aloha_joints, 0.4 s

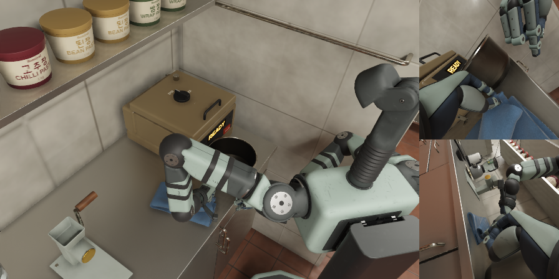R joints 70 0 60 114 -16 41 -129, 247 239 55, 28 48 -83, -6 87 49, 0, tips 18 37 68, 14 40 105, 5 37 63, -8 34 56. L joints 133 52 -48 129 -63 -3 -110, 316 327 51, 24 -18 -95, -77 56 -30, 0, tips 14 -30 105, 16 -45 106, 5 -38 53, -8 -36 47. Torso joints 772. Camera -389 519 1086, 69 -17 -71, -19 -98 5
[2.326, 0.915, -0.840, 2.257, -1.100, -0.056, -1.914, 0.00, 0.014, -0.030, 0.105, 0.016, -0.045, 0.106, 0.005, -0.038, 0.053, -0.008, -0.036, 0.047, 1.217, -0.009, 1.056, 1.984, -0.278, 0.721, -2.255, 0.00, 0.018, 0.037, 0.068, 0.014, 0.040, 0.105, 0.005, 0.037, 0.063, -0.008, 0.034, 0.056, 0.772]

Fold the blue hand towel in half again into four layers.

[2.318, 0.896, -0.865, 2.273, -1.087, -0.040, -1.915, 0.00, 0.014, -0.047, 0.098, 0.017, -0.026, 0.098, 0.005, -0.038, 0.053, -0.008, -0.036, 0.047, 1.218, -0.008, 1.055, 1.984, -0.278, 0.720, -2.255, 0.00, 0.018, 0.038, 0.068, 0.014, 0.039, 0.104, 0.005, 0.037, 0.063, -0.008, 0.034, 0.056, 0.772]
